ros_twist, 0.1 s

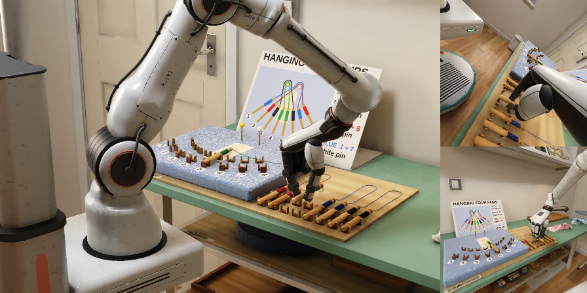R 521 -48 61, 0 -3 -100, -18 98 -3, 0, tips 21 50 177, 23 80 178, 9 64 89, -15 61 80, -31 59 72. Camera -602 -1124 713, 60 73 -33, 78 -63 0

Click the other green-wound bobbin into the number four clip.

twist: {linear: {x: -0.007, y: 0.008, z: 0.071}, angular: {x: 0.00, y: 0.00, z: 0.00}}
gripper: {position: 0.000}
thumb: {thumb_x: 0.000, thumb_y: 0.000, thumb_z: 0.000}
index: {index_x: 0.000, index_y: 0.000, index_z: 0.000}
middle: {middle_x: 0.000, middle_y: 0.000, middle_z: 0.000}
ring: {ring_x: 0.000, ring_y: 0.000, ring_z: 0.000}
little: {little_x: 0.000, little_y: 0.000, little_z: 0.000}
